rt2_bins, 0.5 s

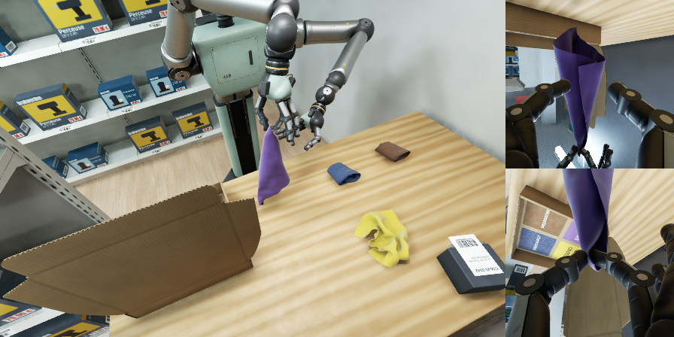R 591 -46 391, 19 -28 -94, 82 57 -1, 0, tips 0 -10 143, 23 78 145, 0 6 145, -23 77 145. L 513 104 192, 53 -76 -38, 83 56 4, 39, tips 0 29 145, 23 -102 129, 0 -28 147, -23 -101 131. Base. Camera 1082 -229 805, -65 15 -74, 35 93 -12

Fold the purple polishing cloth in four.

0 132 115 125 128 127 92 255 128 128 128 128 128 128 128 128 128 128 128 128 122 89 124 107 121 185 175 128 128 128 128 128 128 128 128 128 128 128 128 128 128 128
